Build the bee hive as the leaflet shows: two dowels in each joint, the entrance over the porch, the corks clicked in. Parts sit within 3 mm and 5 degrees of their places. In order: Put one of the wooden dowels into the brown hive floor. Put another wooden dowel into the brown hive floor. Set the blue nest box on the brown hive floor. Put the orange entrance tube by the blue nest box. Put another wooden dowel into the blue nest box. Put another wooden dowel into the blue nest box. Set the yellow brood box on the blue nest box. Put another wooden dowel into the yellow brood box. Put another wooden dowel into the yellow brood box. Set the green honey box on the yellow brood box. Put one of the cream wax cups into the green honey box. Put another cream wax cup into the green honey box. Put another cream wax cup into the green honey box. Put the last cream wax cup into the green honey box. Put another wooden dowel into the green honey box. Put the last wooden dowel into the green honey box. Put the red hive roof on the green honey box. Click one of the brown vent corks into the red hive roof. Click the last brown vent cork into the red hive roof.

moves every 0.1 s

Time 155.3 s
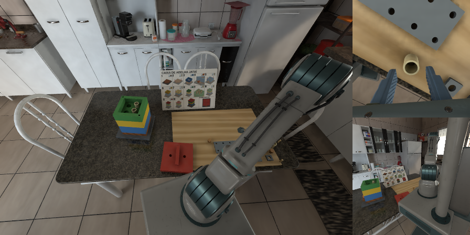C550 R601689343500600501576500564044e583546324

R500505500
R500512500
R500518500
R500518501
R499515500
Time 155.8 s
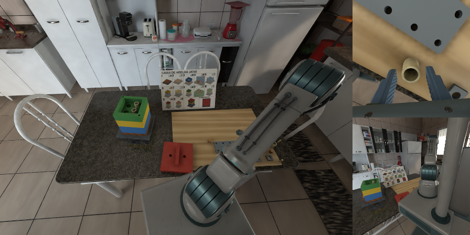C550 R601695344500600500576500564044e585551328

R499511500
hold
hold
hold
R500500499500500500460
R500500500500500500460
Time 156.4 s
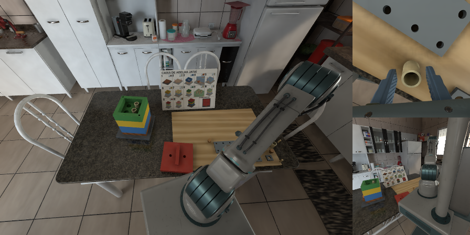C550 R601697343500600501576500564035e586554329

R500500500500500500464
hold
R500499500
R500491500
R498482501
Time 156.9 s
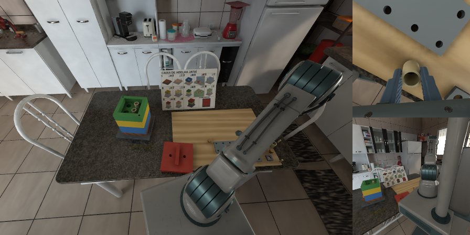C550 R601695343500600501576500564026e586553328

R489472504
R478467507
R467465511
R459467513
R454470515e453474502
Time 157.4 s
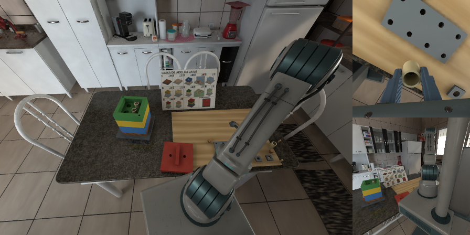C550 R587679348500600501576499564026e571539326

R451472515e453477501
R450474516e455479498
R450476516e458482495
R450478516e460485494
R449479516e462486493
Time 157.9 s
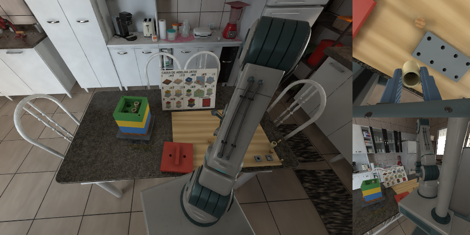C550 R561667357500600501576500565026e548529325

R448480516500501500500e464488492
R448481517
R448481517
R448482517
R448483517
